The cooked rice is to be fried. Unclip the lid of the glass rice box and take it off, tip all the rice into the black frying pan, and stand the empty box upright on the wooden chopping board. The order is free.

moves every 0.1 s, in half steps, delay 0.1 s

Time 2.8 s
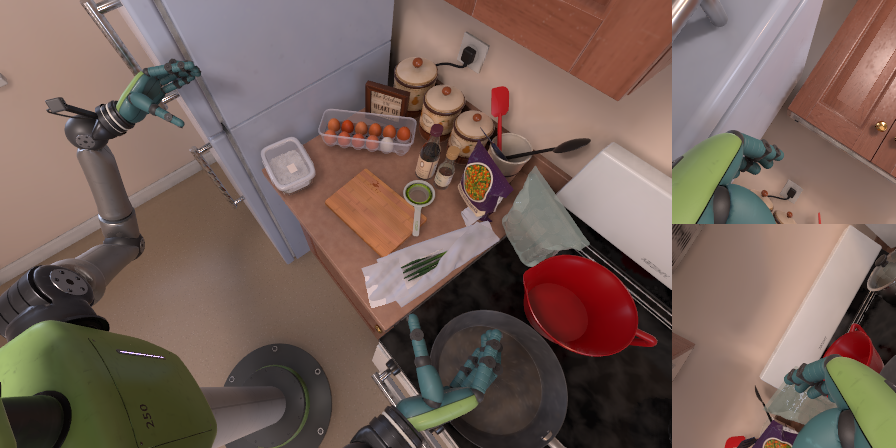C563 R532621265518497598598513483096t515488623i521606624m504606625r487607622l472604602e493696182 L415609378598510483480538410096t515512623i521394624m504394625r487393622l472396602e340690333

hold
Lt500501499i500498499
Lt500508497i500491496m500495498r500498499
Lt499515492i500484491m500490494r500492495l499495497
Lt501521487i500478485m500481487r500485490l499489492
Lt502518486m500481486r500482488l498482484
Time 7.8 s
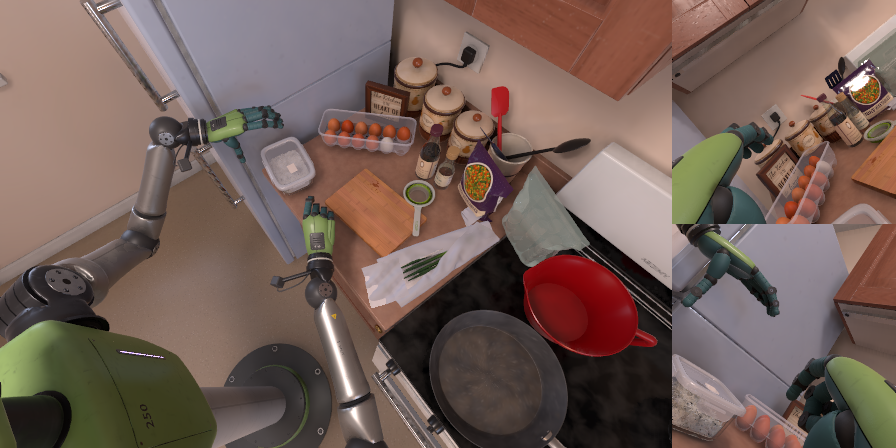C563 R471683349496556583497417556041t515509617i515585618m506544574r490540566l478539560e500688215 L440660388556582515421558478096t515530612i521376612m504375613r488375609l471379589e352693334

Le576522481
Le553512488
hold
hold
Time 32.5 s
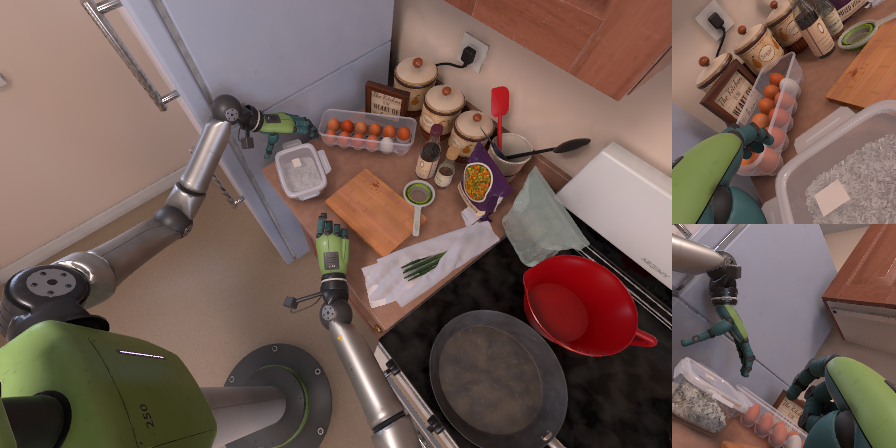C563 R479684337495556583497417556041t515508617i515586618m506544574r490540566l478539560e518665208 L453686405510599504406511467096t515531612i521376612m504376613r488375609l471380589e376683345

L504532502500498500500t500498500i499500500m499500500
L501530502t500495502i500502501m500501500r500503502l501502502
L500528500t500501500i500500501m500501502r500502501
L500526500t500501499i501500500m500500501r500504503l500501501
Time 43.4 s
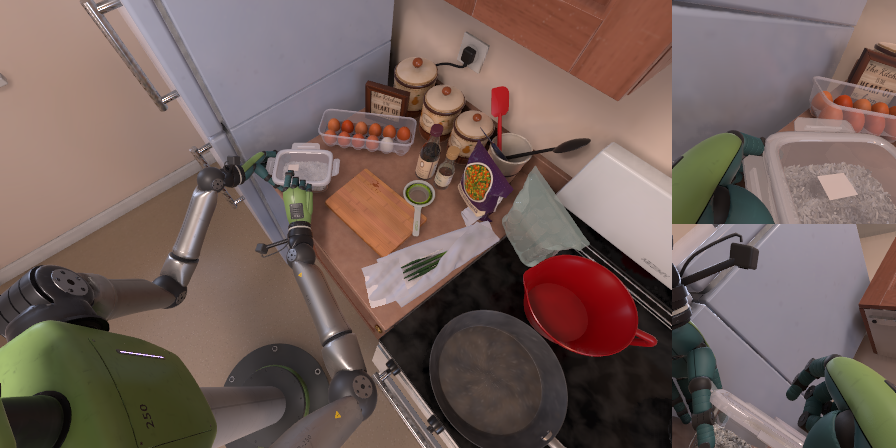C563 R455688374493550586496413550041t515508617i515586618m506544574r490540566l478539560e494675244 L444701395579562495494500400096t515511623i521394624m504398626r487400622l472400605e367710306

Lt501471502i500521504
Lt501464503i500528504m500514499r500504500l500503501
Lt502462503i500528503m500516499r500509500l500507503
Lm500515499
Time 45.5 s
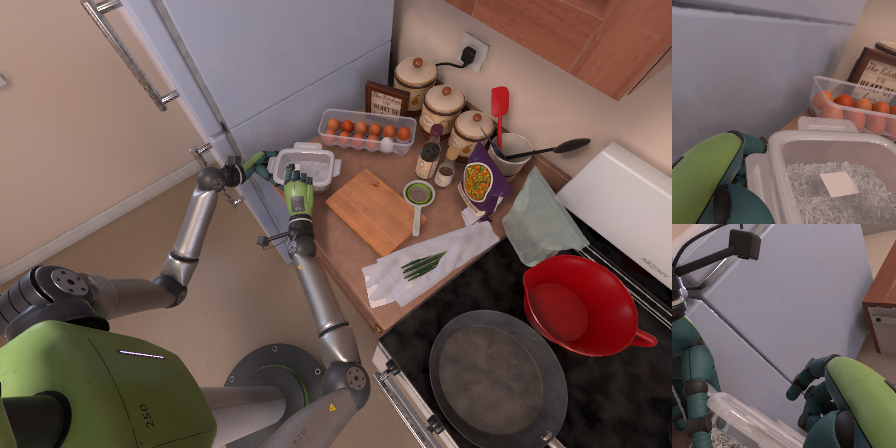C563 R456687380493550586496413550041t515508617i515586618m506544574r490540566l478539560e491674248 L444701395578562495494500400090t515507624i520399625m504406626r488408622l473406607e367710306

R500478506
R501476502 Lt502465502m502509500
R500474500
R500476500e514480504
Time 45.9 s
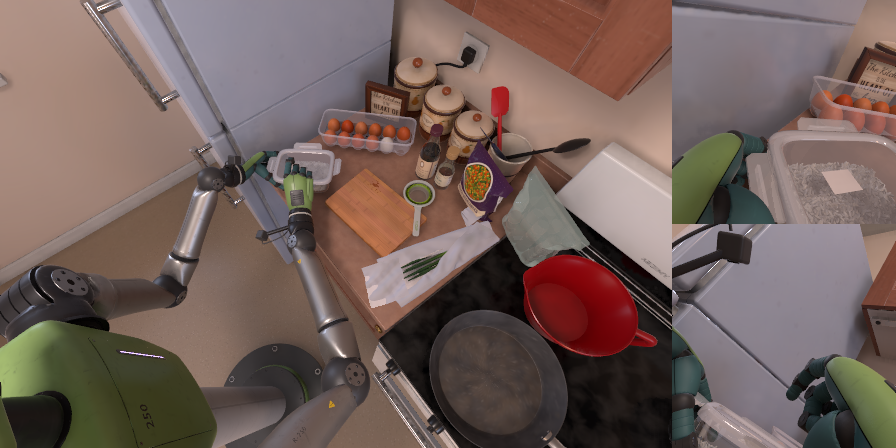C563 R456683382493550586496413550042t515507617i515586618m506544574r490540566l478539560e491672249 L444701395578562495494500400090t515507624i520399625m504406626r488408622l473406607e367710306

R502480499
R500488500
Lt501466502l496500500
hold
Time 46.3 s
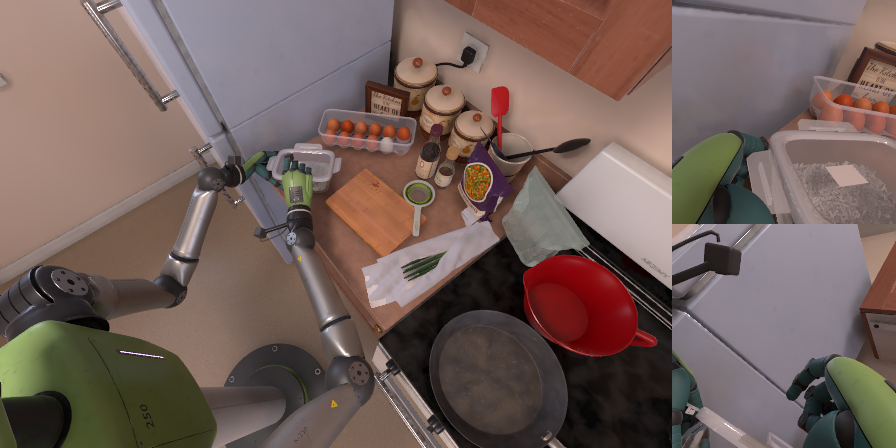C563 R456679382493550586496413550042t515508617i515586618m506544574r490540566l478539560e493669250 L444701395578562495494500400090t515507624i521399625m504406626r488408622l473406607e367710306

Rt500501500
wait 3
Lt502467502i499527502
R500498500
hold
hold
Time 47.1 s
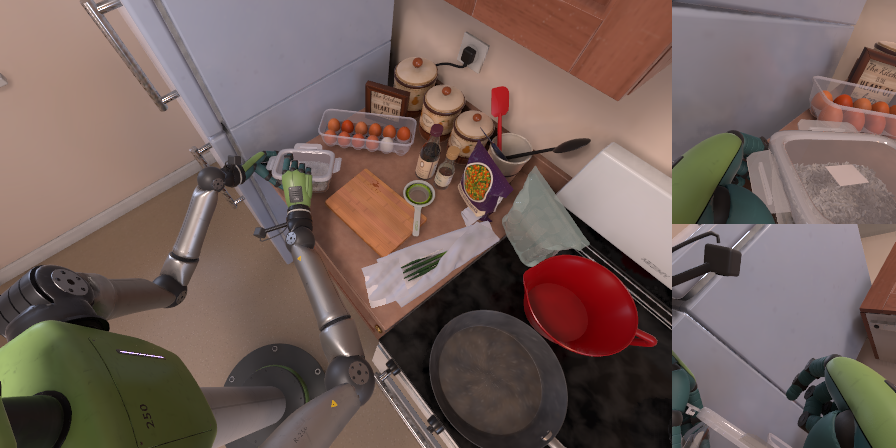C563 R456679382493550586496413550041t515508617i515586618m506544574r490540566l478539560e493669250 L444701395578562496494500400090t515507624i521399625m504406626r488408622l473406608e367710306

hold
R500512497 Lt500484503i500513502m501504500l498499500
R500522497 Lt499500500i500500501m500500501l500499500
R499528496 Lt500501500i500499500m500499500r500499500
R498526494 Lt500501500i500499500m500498500r500498500l500499499
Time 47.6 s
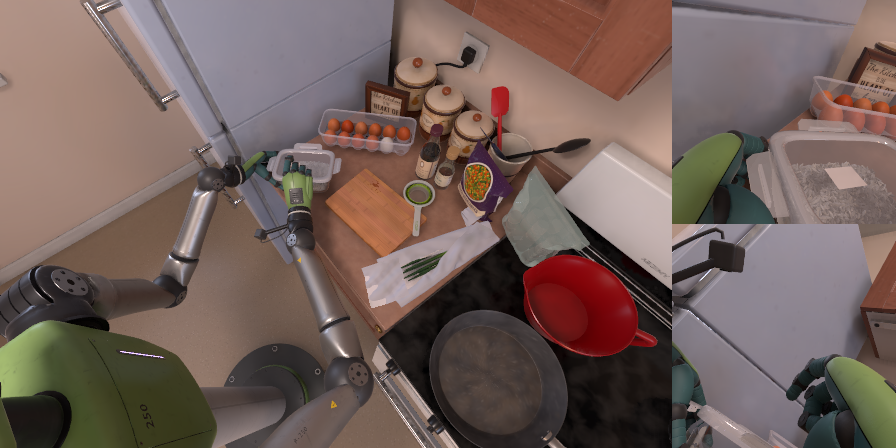C563 R456682381493550586496413550041t515508617i515586618m506544574r490540566l478539560e492671249 L444701395578562496494500400092t515509624i521398625m504406626r488408622l473406607e367710306

R499522487 Lt500501500i500500501m500497500r500497500l499497499
R499520477 Lt500501500i500499500m500496500r500496500l499496498
R497512460 Lt501506497i500495498m500486498r500489500l499492496
R501504446e535504461 Lt501512493i501490494m500482495r500481496l499486492
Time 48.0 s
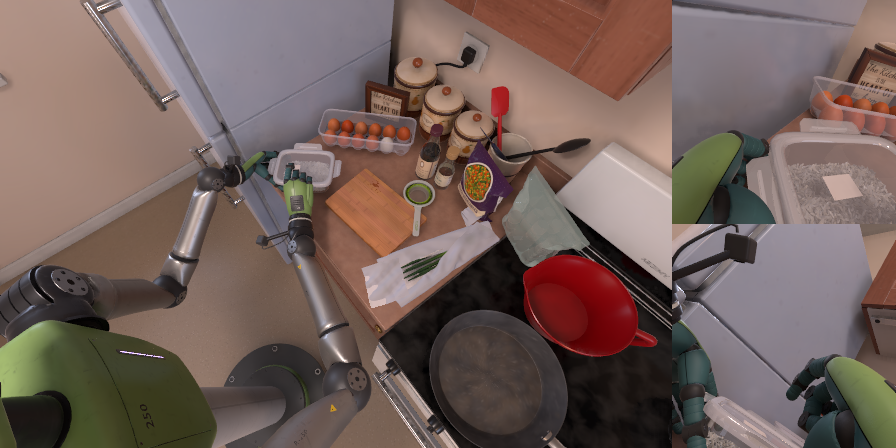C563 R455687378493550586496413550041t515508617i515586618m506544574r490540566l478539560e492675247 L444701395579562495494500400096t514512623i520394624m504403626r487405622l474405607e367710306

R523498435497500500500e552492450 L500496500500502503500t501518488i501482488m500484493r500479492l499482489
R550494433e561486439 L498492501500502506500t501517488i501478482m500487491r500481489l498480486
R561494430496500498500 L495484504501502510500t499510494i500485488m500488492
R561492430494500500500 L493478504500504516500t498503499i500496496m500491494r500492495
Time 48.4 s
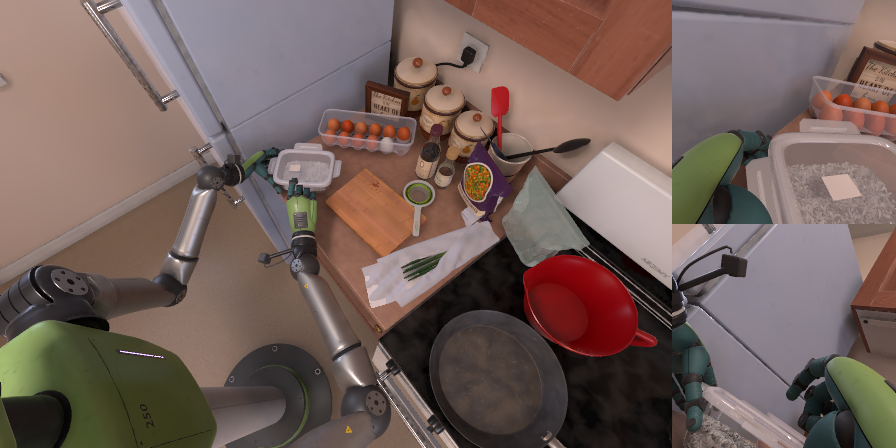C563 R460687365494551586496414551041t515509617i515586618m506544574r490540566l478539560e502674235 L444700395577563495493500400096t516529613i521379615m504384619r487383615l473389597e366709307

R561490430494502500500e553478427 L492472507501504523500l499495495
R563490429496502501500e549474425 L495470504504504529500t500499501i500504503r500498499
R561492430496500501500e542476423 L503470503503504534500t501499500
R557494434494500500500e533480426 L508472501503502540500
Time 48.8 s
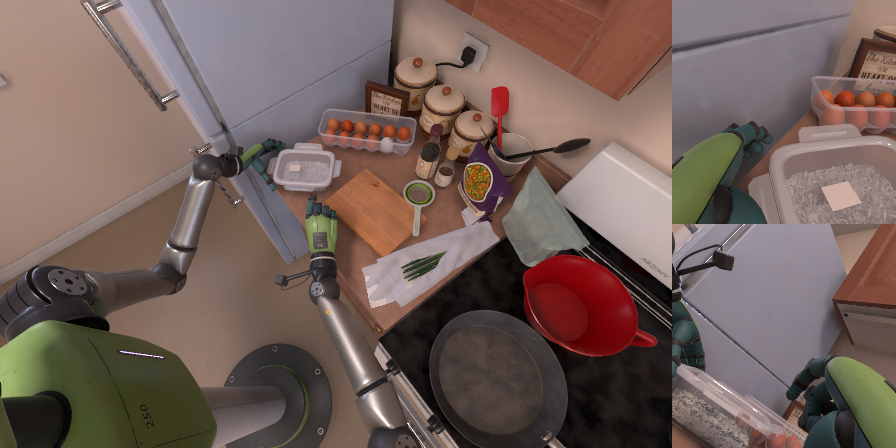C563 R474685349495554584497416554041t515509617i515586618m506544574r490540566l478539560e513669219 L442695396566575494491500400096t514532612i521375611m504375613r487375610l471380589e366706316

R535496461e519488454 L513476499501498544500
R512498487e507496483 L516476500502498548500
L517478501502498548500
L517478498504498547500
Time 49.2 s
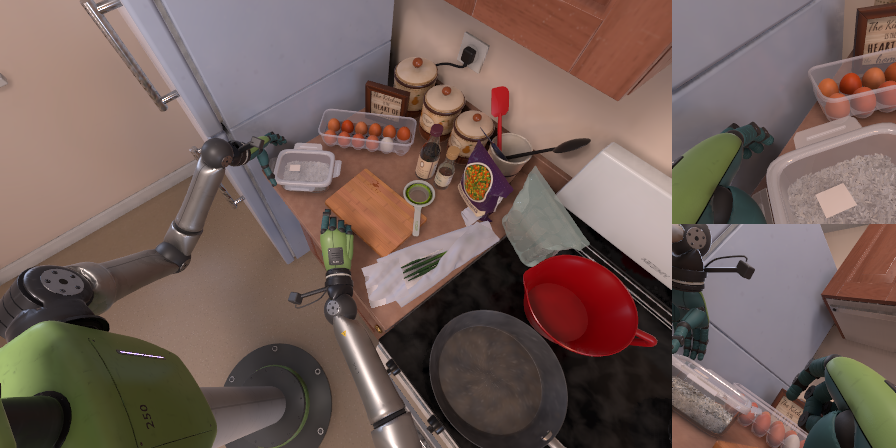C563 R481684340495556583497417556041t515509617i515586618m506544574r490540566l478539560e517666209 L444690396534594497491499400096t515531612i521376612m504375613r487375610l471379588e373695332

L519478497504498547500
L517478498503498546500
L510486499501500528500
hold
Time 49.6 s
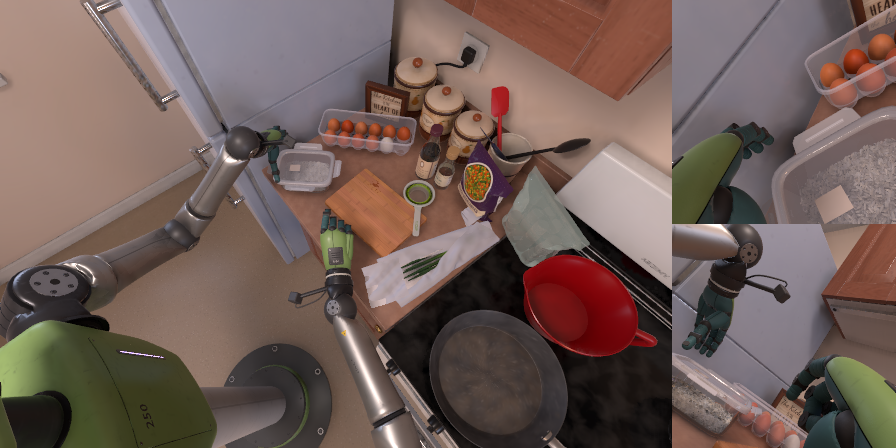C563 R481684340495556583497417556041t515509617i515586618m506544574r490540566l478539560e517666209 L446686396504600500493500400096t515531612i521376612m504375613r487375610l471379588e381688340

hold
hold
L500512500500502500500t500499501i500499500r500501501l500501501
L500522500500504500500t500497502i500501501m500501501r500503502l501502502
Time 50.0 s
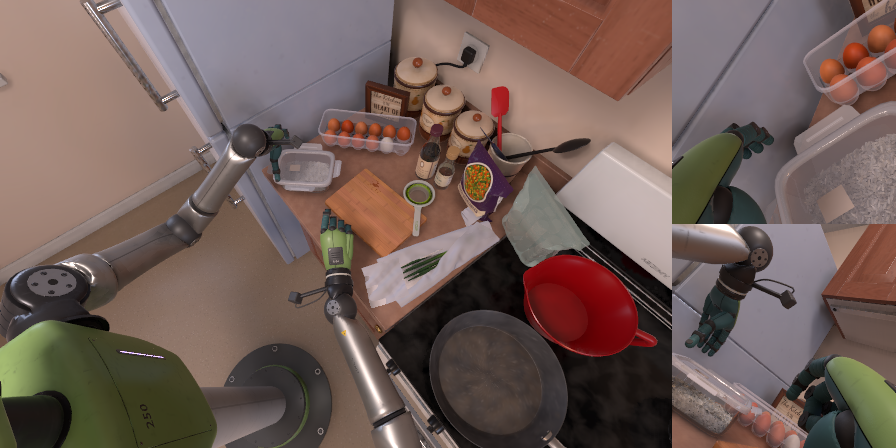C563 R481684340495556583497417556041t515509617i515586618m506544574r490540566l478539560e517666209 L446685396500600500493500400096t515531612i521376612m504375613r487375610l471379588e382686341

L500526500t500499501m500502502
L500526500t500499501i500502501m500501501r500503502l501502502
L499526498t500496503i500504502m500502501
L500522500t500496502i500505504m500505504r500504503l500504503
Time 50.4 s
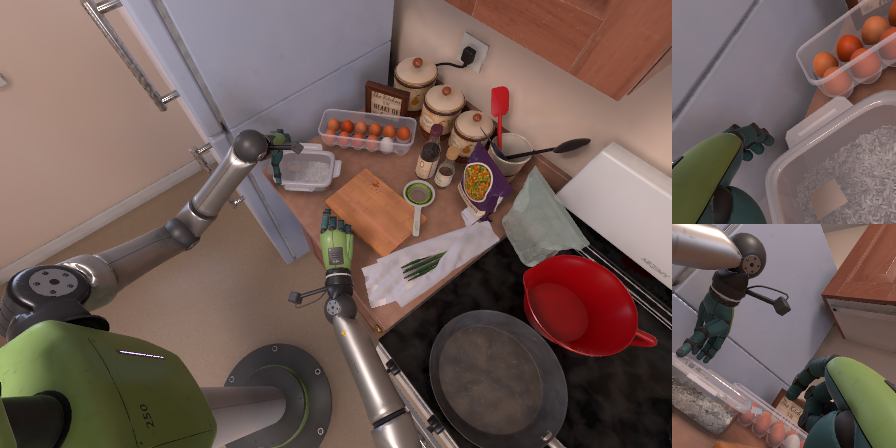C563 R481684340495556583497417556041t515509617i515586618m506544574r490540566l478539560e517666209 L446690396500600500491500400096t515529613i521377613m504377615r487378612l471381591e380689339

L500514500t500493504i500510507m500511507r500509506l500508507
Lt500493504i500510507m500512508r500511507l500510508
Lt500500501i500501500m500499499r500504502l500503503
Lt500498500m500496496
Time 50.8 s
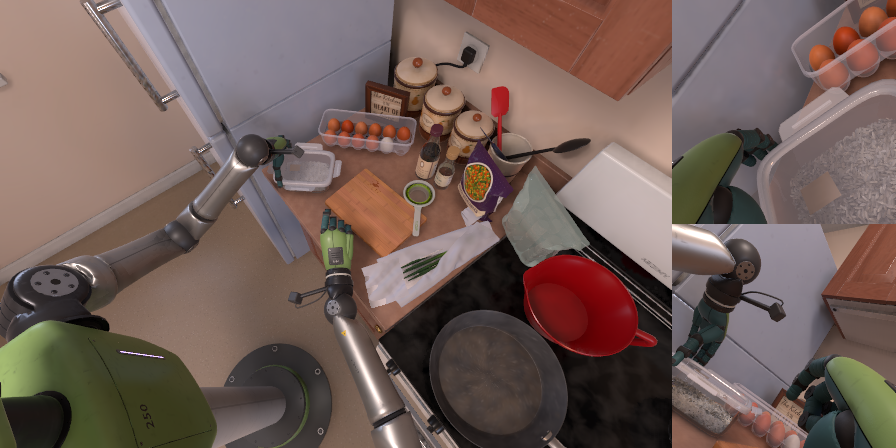C563 R481684340495556583497417556041t515509617i515586618m506544574r490540566l478539560e517667209 L446693395500600500491500400096t515524617i521387620m504387622r487387618l472390598e379690338

Lt500498500i500497497m500495496
Lt500492503i500504502m500503502r500502502l500503502
Lt500492503m500505503
Lt501492503i500505503
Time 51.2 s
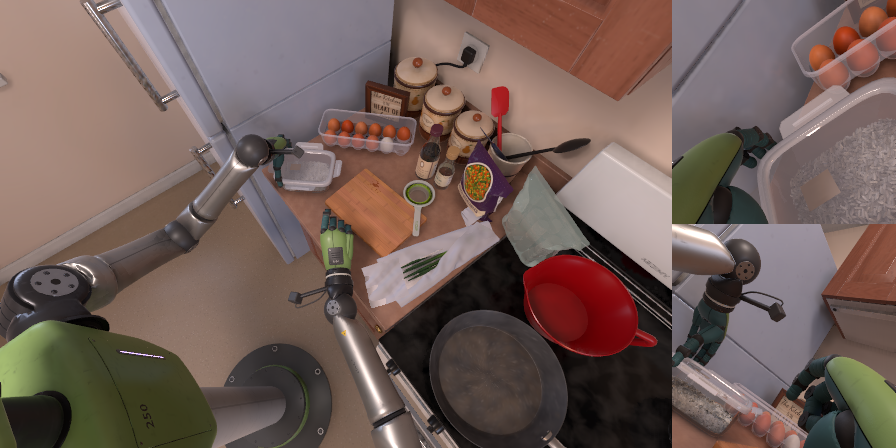C563 R481684340495556583497417556041t515509617i515586618m506544574r490540566l478539560e517666209 L446694395500600500491500400096t515522617i521384617m504383618r487386617l472389597e379690338

Lt501491503i500505502m500504501r500503501l500502501
Lt502491504i500506503m500503501r500502501l500502501
Li500507503r500502501
Lt502492503i500508504m500503502l500501501
Lt502490503i500509504r500502501l500501501
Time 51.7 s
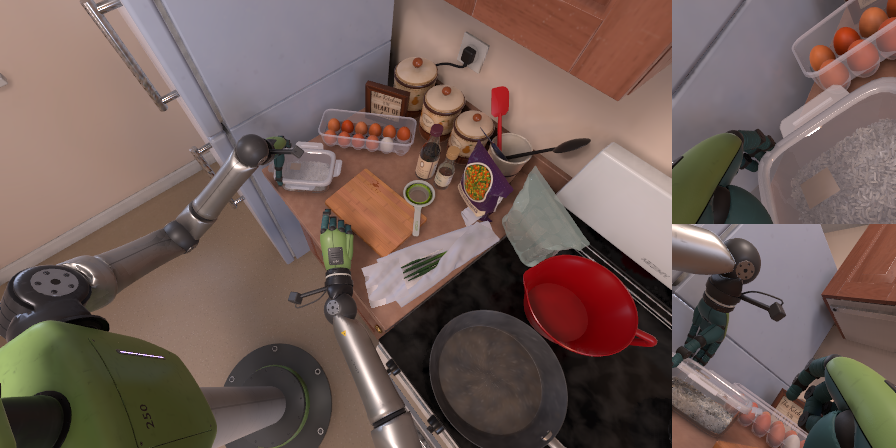C563 R481684340495556583497417556041t515509617i515586618m506544574r490540566l478539560e517666209 L446693395500600500491500400096t514518619i521386619m504388621r488390620l472393600e379690338

Lm500504502r500502501l500502502
Li499511504
hold
hold
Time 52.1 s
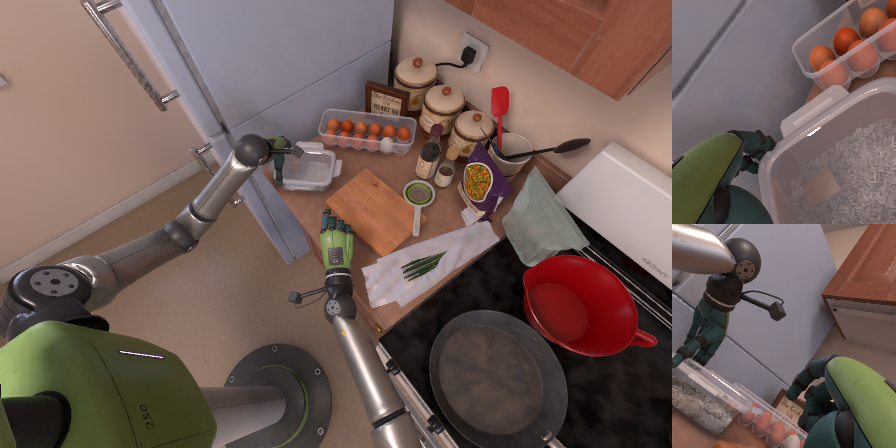C563 R481684340495556583497417556041t515509617i515586618m506544574r490540566l478539560e517666209 L446693395500600500491500400096t514516620i521385619m504388622r488392621l472395602e379690338

L501496502
L501486502
L502480499
L502480499
L500480500t498493501i500511504
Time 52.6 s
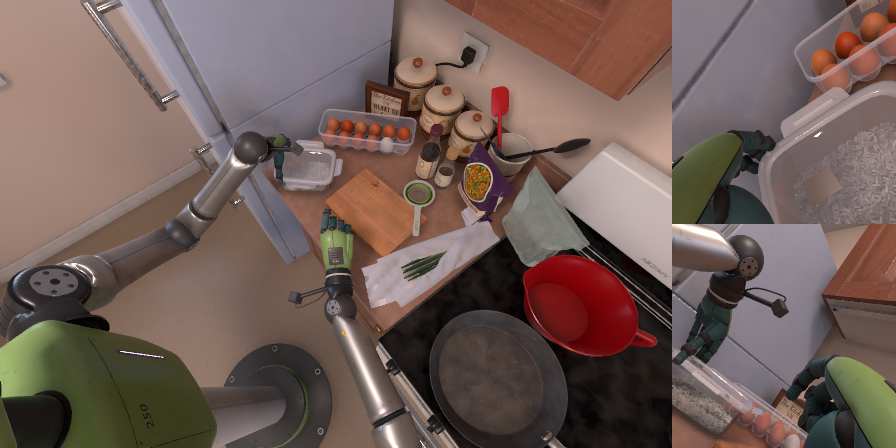C563 R481684340495556583497417556041t515509617i515586618m506544574r490540566l478539560e517666209 L446691395500600500491500400096t516516621i521385619m504388622r488393621l472395602e380689339

L500480500
L500488500
L500496500
Li499513505m501504501
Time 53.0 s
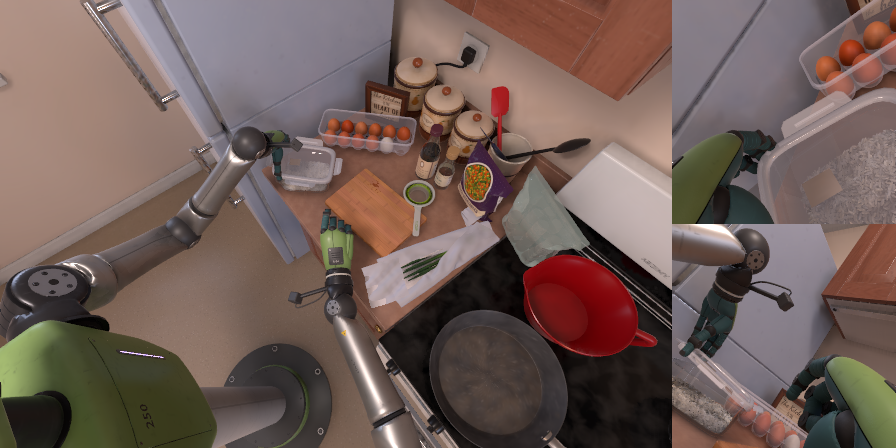C563 R481684340495556583497417556041t515509617i515586618m506544574r490540566l478539560e517666209 L446687395500600500491500400096t515515621i521385619m503388622r488393621l472395602e381687340

hold
hold
Rt500498501i500503502m500500504r500500501
Rt501492505i502510506m499501520r500498512l501499504
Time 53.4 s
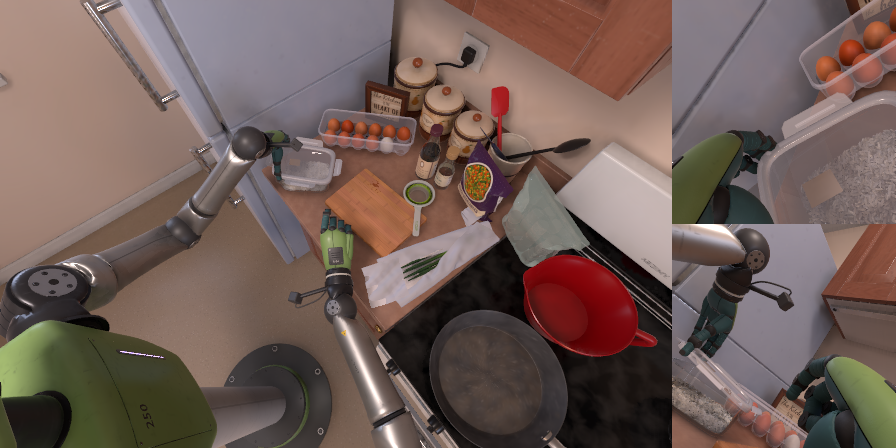C563 R481684340495556583497417556041t515509617i515586618m506544574r490540566l478539560e517666209 L446687395500600500491500400096t515515620i521385619m504389622r488393621l472395602e381687340

Rt501485506i504515506m498522542r498513541l501500525
Rt500483504i505512504m498555545r497541554l497523546
Rt500488502i504510501m499554531r497565542l492558541
Rt502494500m500539510r499550518l492563519 Lt498494501
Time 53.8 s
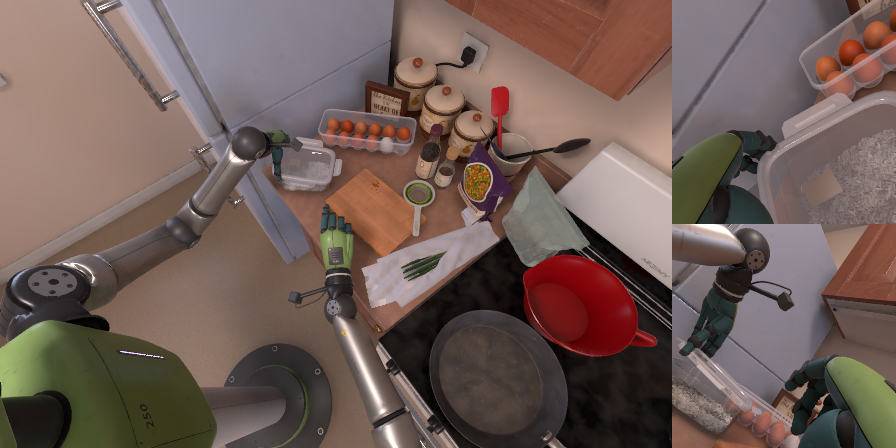C563 R481684340495556583497417556072t516495623i518601625m504562615r488549605l479539585e517666209 L446687395500600500491500400096t515516620i521385619m504389622r488393621l472395602e381687340

Rt500498499m500519500r501527501l496540499
Rt499499500i501501500r501512497l500516493
Rt498505501i501496501m500499500r500504498l501499500
Rt499511501i500488501m500489500r500496499l500494503 L500492500
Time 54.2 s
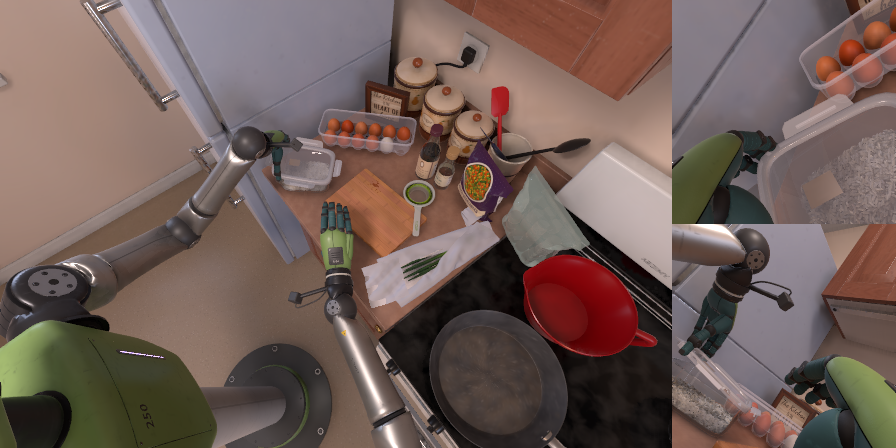C563 R481684340495556583497417556096t515488623i521606624m504605625r488603622l472600604e517666209 L446687395500600500491500400096t513516620i521386620m504389622r488393621l472395602e381687340

Rt500512501i500484501m500488500r500488500l500495503 L500480500
Rt500511500i500487500m500488500r500488500l500494503 L500470500502500499500
R498500501i500488500m500488500r500488500l501491502 L502466499504500499500
R483496514494502500500i500489500m500488500r500488500l500489502 L502460499510502499500t501494502i499513505
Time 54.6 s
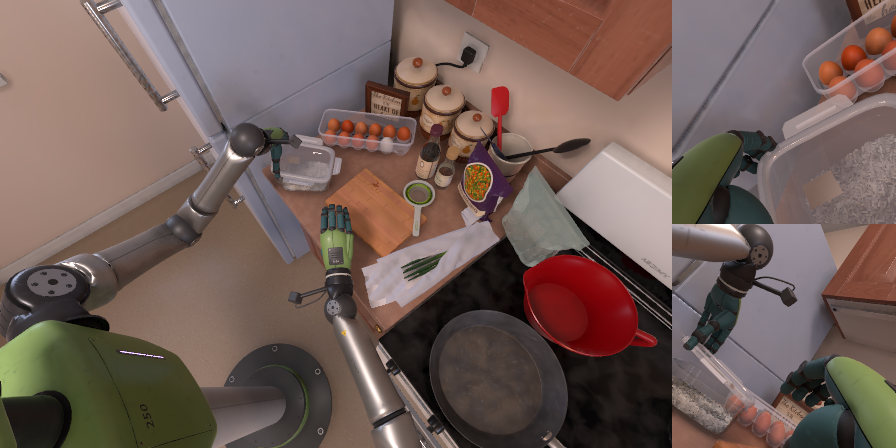C563 R481684340495556583497417556077t515500625i521590625m504593625r488593622l472595607e517666209 L446683395500600500491500400096t513516620i521386620m504389622r488393621l472395602e382686341

R462492533487506501500t500502498i500494500m500490500r500489500l500493501 L502452496514504498500
R449492542480510501500t500508500i500495500m500495500r500495500l500495500e504428587 L500444497517504498500
R446494542479510500500t500502500i500499500m500499500r500497500e497426590 L502440496519504497500
R450492541479510500500t500506500i500496500m500499500 L505438496521506497500
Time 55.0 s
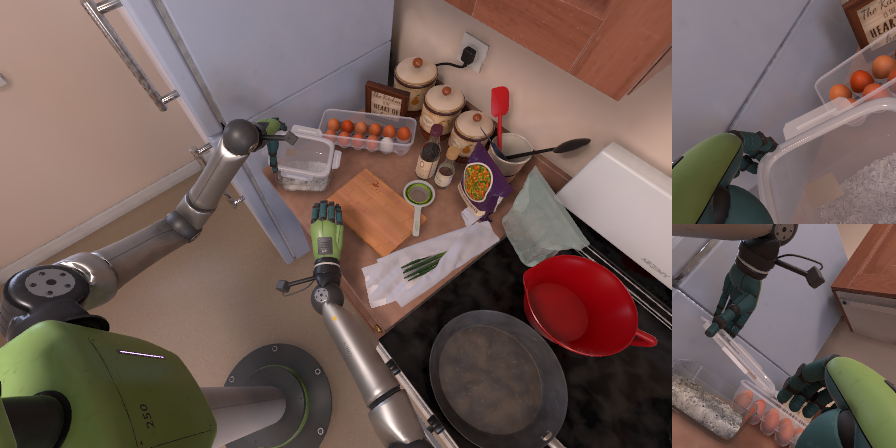C563 R475683346498563578500422563060t515506624i521581625m504580625r488581622l472584609e518658220 L446673395501599510489510401096t514517620i521386620m504390623r488393621l472395602e383683343

R449492542479510500500t500502500i500499500 L503438497521506497500
R446492542477510498500t500505500 L502438496521504497500
R446492542479510500500t500502500e462444581 L503438495523504496500
R455494542482508500500t501507500i500497500m500498500e458450574 L503438495523506496500
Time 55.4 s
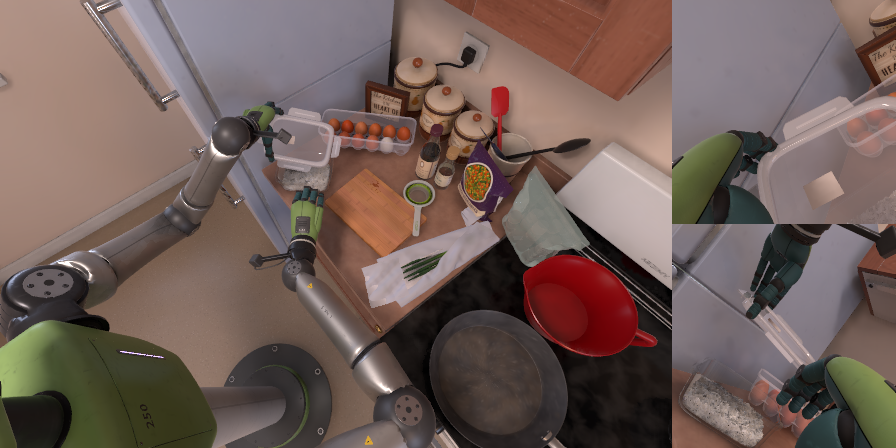C563 R464682355503574567505433574053t515511624i521578625m504579625r488580622l473582609e514646239 L447659395504596526485526405096t515517621i521386620m504390623r488393621l472395602e383680346

R460496545484506500500t500503500i500501500m500499500e456464565 L503440497521506497500
R472500551487506501500i500501500m500501500 L502460499514504498500
R486506554492504499500m500501500 L502486499
R496510556e462518533 L500498500
